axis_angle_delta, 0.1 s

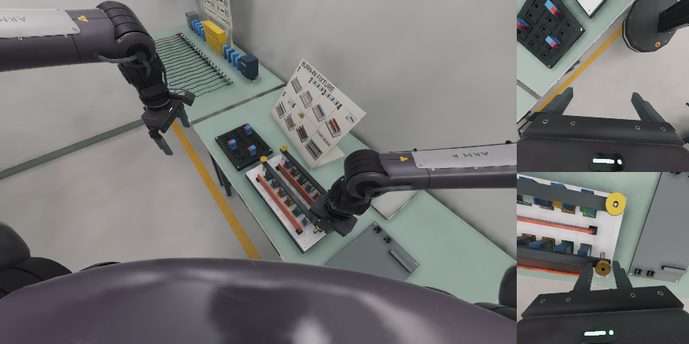R 311 -182 115, 0 0 -100, -60 -80 0, 37. L 508 284 273, 0 -1 -100, -99 16 0, 110. Base. Camera 126 5 692, 54 4 -84, 7 -100 0

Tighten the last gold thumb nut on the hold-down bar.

right position: 0.0 0.0 0.0; rotation: 0.01 0.03 -1.00 0.1; gripper: 3.4
left position: 0.0 0.0 0.0
base: 0.0 0.0 0.0
